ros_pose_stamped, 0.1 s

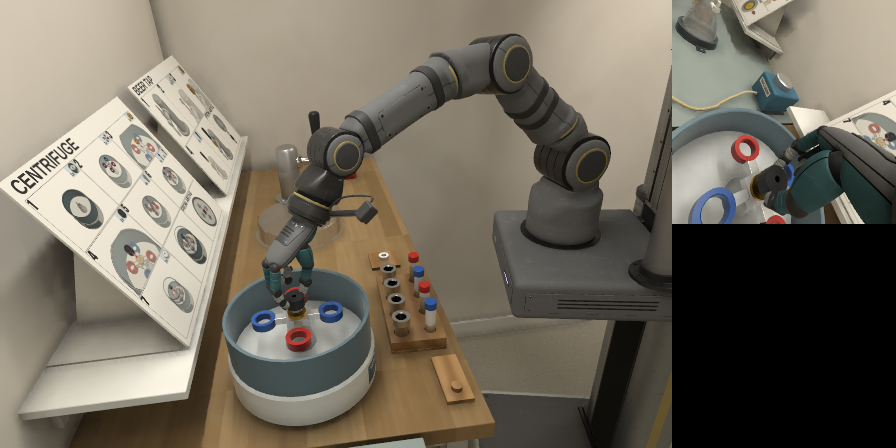R 521 362 148, 0 0 -100, 71 71 0, 13, tips 9 21 104, 18 55 106, 6 38 59. Base. Camera 339 905 563, 17 -87 -47, -99 -15 -9
pose: {position: {x: 0.5215, y: 0.3620, z: 0.1485}, orientation: {x: 0.382, y: 0.924, z: 0.000, w: 0.001}}
gripper: {position: 0.0130}
thumb: {thumb_x: 0.0086, thumb_y: 0.0208, thumb_z: 0.1044}
index: {index_x: 0.0175, index_y: 0.0552, index_z: 0.1056}
middle: {middle_x: 0.0057, middle_y: 0.0375, middle_z: 0.0586}
base: {forward: 0.0000, left: 0.0000, turn_left: 0.000}

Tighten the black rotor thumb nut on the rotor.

pose: {position: {x: 0.5214, y: 0.3619, z: 0.1483}, orientation: {x: 0.382, y: 0.924, z: 0.000, w: 0.001}}
gripper: {position: 0.0000}
thumb: {thumb_x: 0.0164, thumb_y: 0.0305, thumb_z: 0.1023}
index: {index_x: 0.0135, index_y: 0.0462, index_z: 0.1036}
middle: {middle_x: 0.0057, middle_y: 0.0375, middle_z: 0.0578}
base: {forward: 0.0000, left: 0.0001, turn_left: 0.000}
